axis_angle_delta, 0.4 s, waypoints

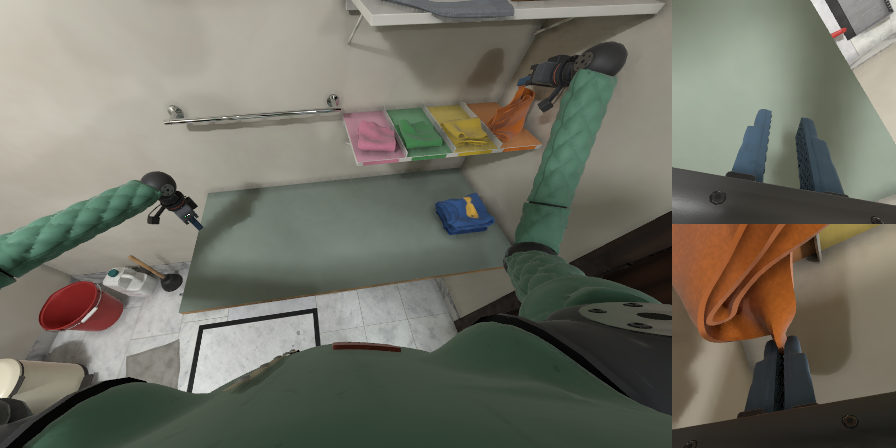R 828 -733 1274, 85 -6 -53, 14 98 11, 3. L 700 439 901, 0 -5 -100, 77 64 -3, 22. Base. Head -9 54. Camera 135 -11 1603, 57 -9 -82, -15 -99 0

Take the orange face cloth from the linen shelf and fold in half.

right position: -12.5 0.6 3.7; rotation: 0.84 -0.23 -0.49 23.6; gripper: 0.1
left position: 0.0 0.0 0.0
base: 0.0 0.0 0.0
head: -0.1 -0.1
